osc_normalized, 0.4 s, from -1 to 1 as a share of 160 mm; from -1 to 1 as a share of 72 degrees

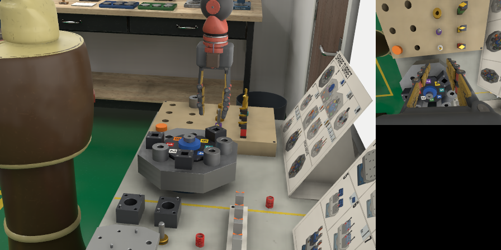R 501 -307 100, 0 -1 -100, 90 -44 1, 48. Base. Camera 119 -1421 572, 25 88 -41, 96 -26 2

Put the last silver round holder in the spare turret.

[0.071, 0.682, -0.001, 0.006, 0.001, 0.132, 0.28, 0.000, 0.000, 0.000]
